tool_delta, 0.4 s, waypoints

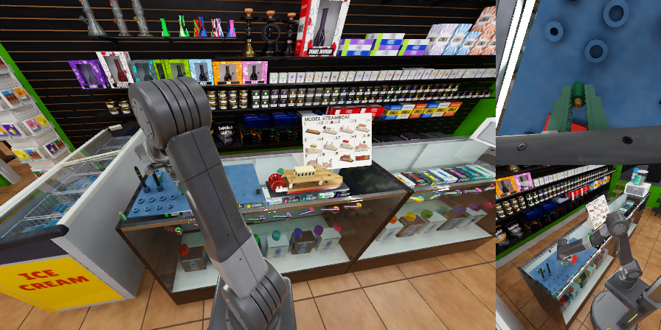R -296 523 532, 0 100 0, -63 1 77, 13. Head 4 36. Camera 579, 0 59 81, 100 0 0

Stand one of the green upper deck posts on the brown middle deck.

R364427460500500500494 E501500
